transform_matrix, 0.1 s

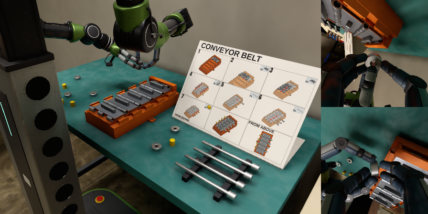R 381 10 982, -35 26 -90, 36 -85 -38, 18, tips 0 -18 146, 12 18 146, -12 18 147. L 375 24 973, 28 -85 -44, 82 45 -35, 23, tips 0 20 144, 12 -21 146, -12 -19 146. Base. Camera -366 -756 1379, 65 58 -50, 67 -75 0
right matrix: 0.865 0.357 -0.352 0.381 0.456 -0.852 0.256 0.010 -0.208 -0.382 -0.900 0.982; gripper: 0.018; thumb: 0.000 -0.018 0.146; index: 0.012 0.018 0.146; middle: -0.012 0.018 0.147
left matrix: -0.497 0.822 0.277 0.375 0.266 0.448 -0.854 0.024 -0.826 -0.351 -0.441 0.973; gripper: 0.023; thumb: 0.000 0.020 0.144; index: 0.012 -0.021 0.146; middle: -0.012 -0.019 0.146
base: 0.000 0.000 0.000

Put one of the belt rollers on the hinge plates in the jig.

right matrix: 0.865 0.357 -0.352 0.380 0.456 -0.852 0.256 0.011 -0.208 -0.382 -0.900 0.980; gripper: 0.015; thumb: 0.000 -0.015 0.146; index: 0.012 0.015 0.146; middle: -0.012 0.014 0.147
left matrix: -0.497 0.822 0.277 0.375 0.265 0.448 -0.854 0.024 -0.826 -0.351 -0.441 0.973; gripper: 0.008; thumb: 0.000 0.007 0.140; index: 0.012 -0.009 0.142; middle: -0.012 -0.011 0.143
